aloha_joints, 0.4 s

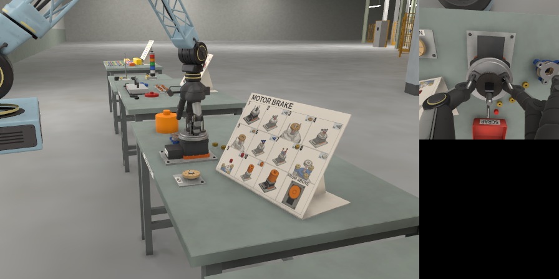R joints -2 40 18 102 -18 40 -52, 704 180 120, 0 0 -100, 13 99 0, 55, tips 0 -40 176, 30 125 157, 0 39 178, -30 121 160. Torso joints 530. Base. Camera 186 -1097 472, 40 87 -28, 91 -42 0
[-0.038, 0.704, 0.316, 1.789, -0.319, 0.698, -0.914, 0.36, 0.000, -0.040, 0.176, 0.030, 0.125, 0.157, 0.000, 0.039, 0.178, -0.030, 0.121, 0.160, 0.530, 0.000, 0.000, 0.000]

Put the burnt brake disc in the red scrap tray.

[-0.039, 0.704, 0.316, 1.788, -0.319, 0.699, -0.913, 0.24, 0.000, -0.019, 0.171, 0.030, 0.113, 0.166, 0.000, 0.007, 0.169, -0.030, 0.112, 0.168, 0.530, 0.000, 0.000, 0.000]
